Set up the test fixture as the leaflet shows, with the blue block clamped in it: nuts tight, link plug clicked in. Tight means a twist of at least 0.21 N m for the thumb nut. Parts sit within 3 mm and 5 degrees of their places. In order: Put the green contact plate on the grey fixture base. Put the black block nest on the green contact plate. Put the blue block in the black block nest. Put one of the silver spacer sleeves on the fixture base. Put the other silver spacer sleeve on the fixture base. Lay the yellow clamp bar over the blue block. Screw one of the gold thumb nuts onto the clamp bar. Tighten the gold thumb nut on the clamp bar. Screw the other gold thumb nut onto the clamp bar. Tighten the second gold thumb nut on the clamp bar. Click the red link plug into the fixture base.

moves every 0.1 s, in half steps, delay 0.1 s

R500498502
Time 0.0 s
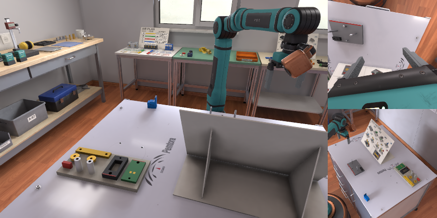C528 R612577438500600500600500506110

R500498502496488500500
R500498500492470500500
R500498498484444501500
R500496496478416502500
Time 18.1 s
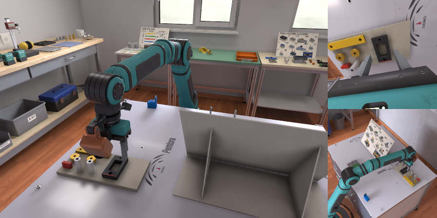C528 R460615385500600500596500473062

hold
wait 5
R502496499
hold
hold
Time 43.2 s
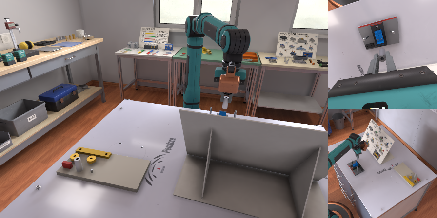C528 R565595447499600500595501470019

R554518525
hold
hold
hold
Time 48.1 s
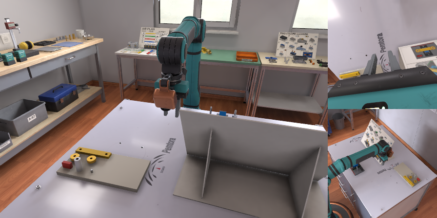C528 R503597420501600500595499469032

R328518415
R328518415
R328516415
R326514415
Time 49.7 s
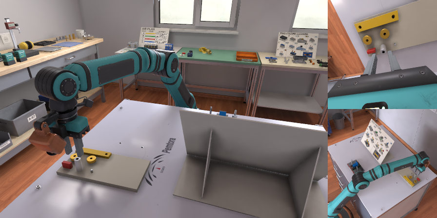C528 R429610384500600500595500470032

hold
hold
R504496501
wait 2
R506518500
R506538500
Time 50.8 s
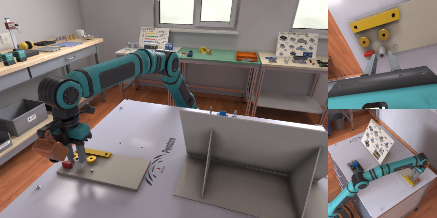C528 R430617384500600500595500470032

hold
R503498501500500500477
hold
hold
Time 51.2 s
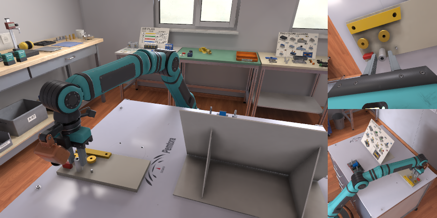C528 R430619384500600500595500470026

hold
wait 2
R503470501
R503438503
R508396506
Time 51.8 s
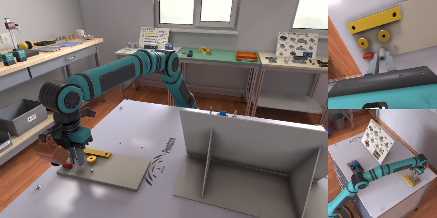C528 R430619384500600500595500470019

R519368513
R550372530
R584392553
R618428574
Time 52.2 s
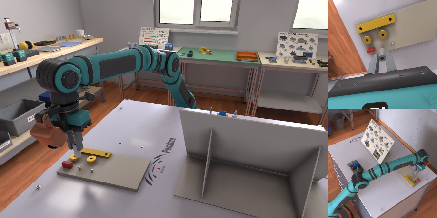C528 R432603385500600500595500470019

R642458589
R654482595
R660492600
R663496601
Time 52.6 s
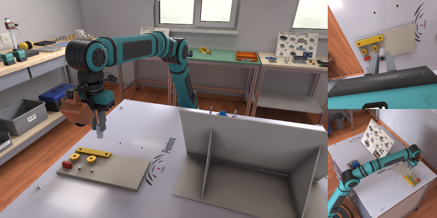C528 R451594397500600500595500470019

R663496603
R663498601
R661498602
R661498602
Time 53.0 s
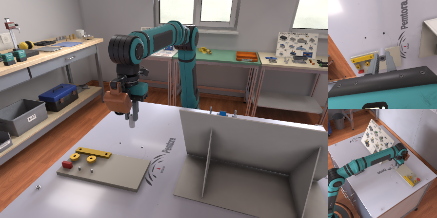C528 R475594412500600500595500470019

R661496602
R661496602
R661496602
R661498602
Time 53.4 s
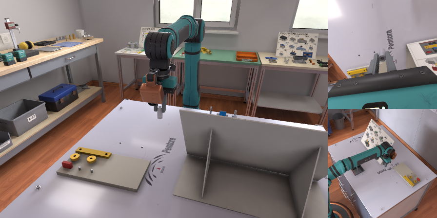C528 R499594426500600500595500470019

R661498602
R661498602
R660496600
R657498597
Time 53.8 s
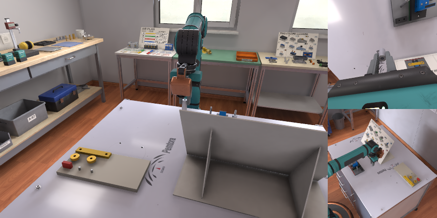C528 R523594442499600500595501470019

R647502594
R621512577
R587520556
R550520532
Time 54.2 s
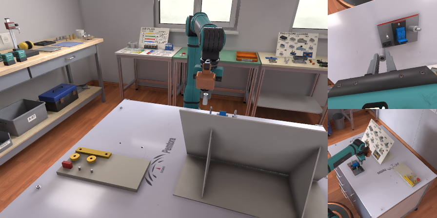C528 R546595456499600500595501470019

R524512516
hold
hold
hold
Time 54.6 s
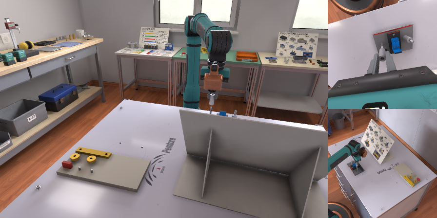C528 R552598459500600500595500470019

hold
R501498502
hold
R499498503
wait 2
R499508504
R499518504
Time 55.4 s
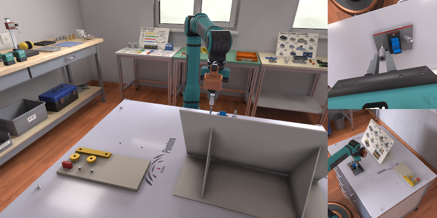C528 R552598460500600500595500470019

R499524504
R501528502
R501538502
R501552502
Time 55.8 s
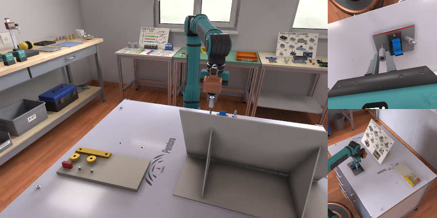C528 R552601460500600500595500470019

R501566502
R501574502
R501574502
R499568503
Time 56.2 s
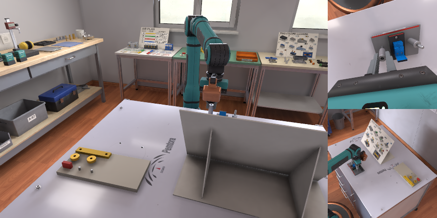C528 R552611460500600500595500470019

R499546503
R499526503
hold
hold
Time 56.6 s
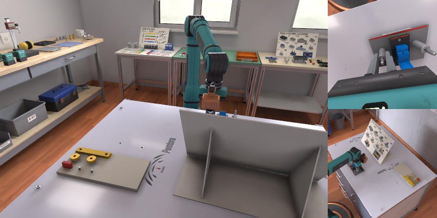C528 R552619460500600500595500470019

hold
R501500502500500500510
R501500502500500500508
hold
hold
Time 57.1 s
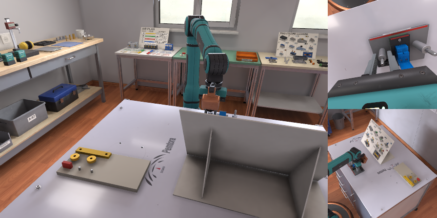C528 R552619460500600500595500470027

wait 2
R499470503
R498440501500498500503
R486412496500494500500
R469402489500488500500
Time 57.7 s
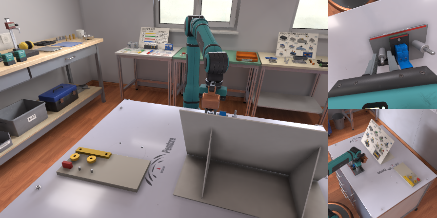C528 R552616460500600500595500470028

R430418471500474500500
R393442454500460500500
R360468440500448500500
R341486433500442500500
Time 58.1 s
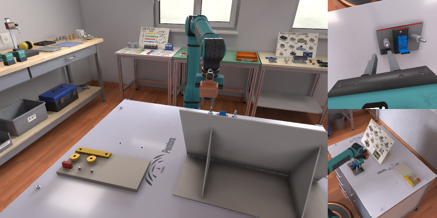C528 R545604456500600500598500480030

R331494430498438502500
R328498430498436502500
R328498428498436502500
R327498427500436502500
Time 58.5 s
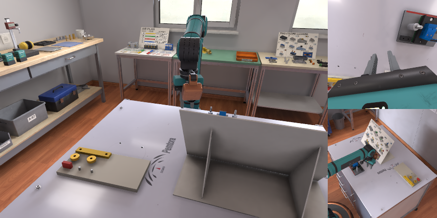C528 R521602446501600500599499511030

R327500426500436502500
R327500427499436502500
R327500427499436502500
R328500428499436502500
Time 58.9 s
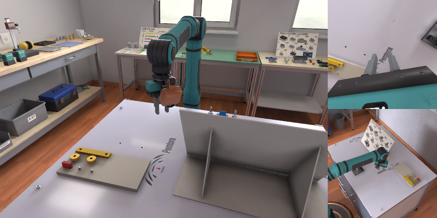C528 R495602434501600500591499542030

R327500428499436502500
R329500428499436502500
R328498428500436503500
R329500428500436503500
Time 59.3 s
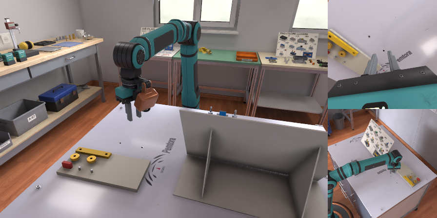C528 R469602423501600500572500570030

R332504428500436503500
R338516430498438501500
R362544441500448500500
R392570453501460502500
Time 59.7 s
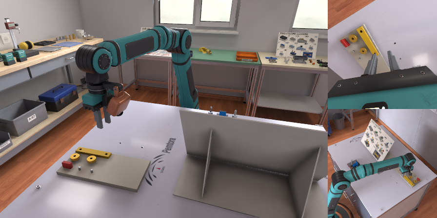C528 R443602412501600500545500590030

R432582472501474502500
R468578486
R488552495
hold
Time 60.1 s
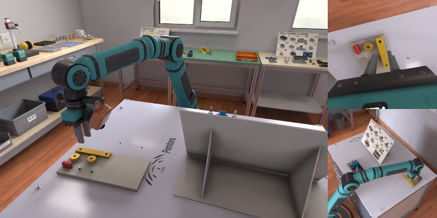C528 R429613406501600500528499596030

hold
hold
R502500501
hold
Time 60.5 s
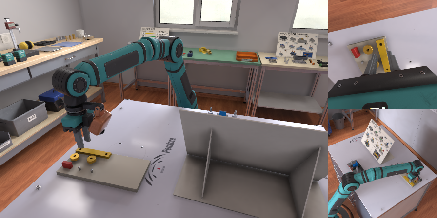C528 R429617406500600500527500596030

R502502501
R502518501
R502538501
R502550501
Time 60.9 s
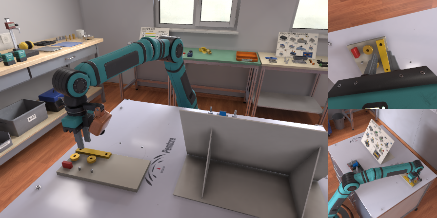C528 R429618406500600500527500596030

R502546501
R502532501
hold
hold
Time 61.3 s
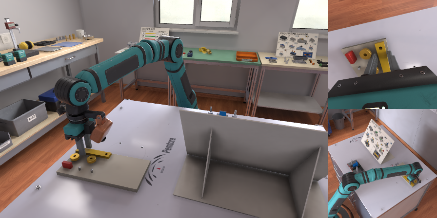C528 R429625406500600500527500596030

R502498501500500500483
hold
hold
hold
